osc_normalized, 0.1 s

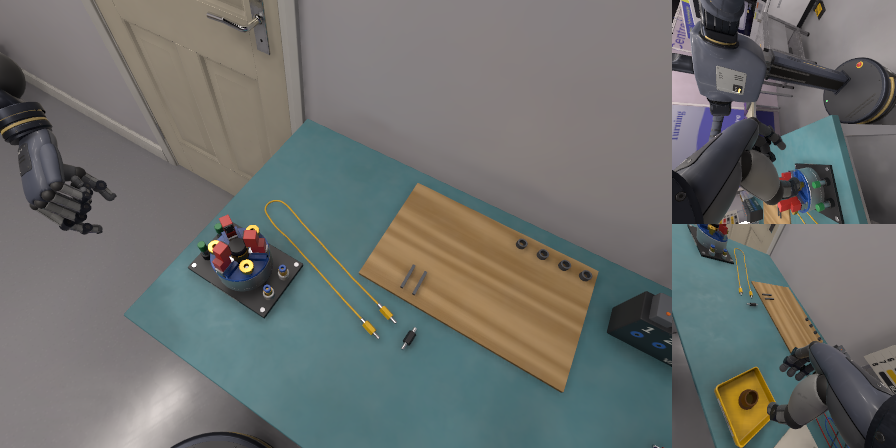R 238 -600 171, 0 0 -100, 97 26 0, 49, tips 15 15 124, 21 78 125, 4 79 126, -13 79 122, -28 81 109. L 523 175 183, 12 -56 -82, 98 20 0, 29, tips 15 -16 124, 15 -78 125, 6 -43 74, -10 -40 66, -21 -39 60. Camera 283 -260 703, 51 10 -86, 23 -97 2

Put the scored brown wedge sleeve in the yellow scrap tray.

done
